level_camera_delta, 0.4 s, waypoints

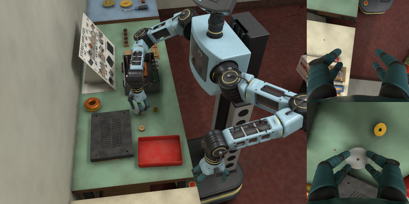R -120 1174 1064, 0 100 0, 65 0 -76, 34, tips 19 -25 130, 19 26 130, -19 26 130, -19 -25 131. L 168 1029 571, 0 100 0, 97 0 25, 76, tips 19 46 131, 19 -46 131, -19 -46 131, -19 46 132. Base. Camera 2030, -3 73 68, 100 4 0

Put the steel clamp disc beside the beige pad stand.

R500501500500500500543t499474501i500524501m500524501r500475501 L500500500500500500499t500499499i500500500m500500500r500500500 B500500500
